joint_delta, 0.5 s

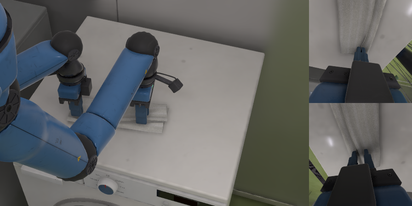R joints 7 20 84 -1 -107 -107, 537 -279 871, -7 -1 -100, 98 17 -7, 23. L joints -38 29 69 0 -99 -42, 498 -106 871, 0 0 -100, -99 -17 0, 2. Torso joints 719. Camera -246 -562 1820, 65 21 -73, 31 -95 1

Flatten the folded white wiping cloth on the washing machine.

R499505483498501500500 L500500500500500500503
